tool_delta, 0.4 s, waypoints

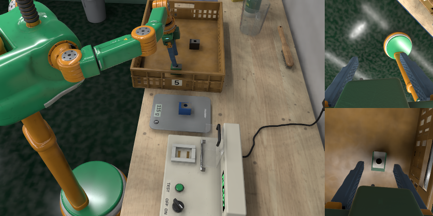R 35 783 905, 22 98 -3, -9 -1 -100, 56. L -322 581 1127, 0 100 0, 63 0 -78, 80. Camera 870, -2 77 64, 100 2 0

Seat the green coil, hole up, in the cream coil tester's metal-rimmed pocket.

R498499530 L500500500
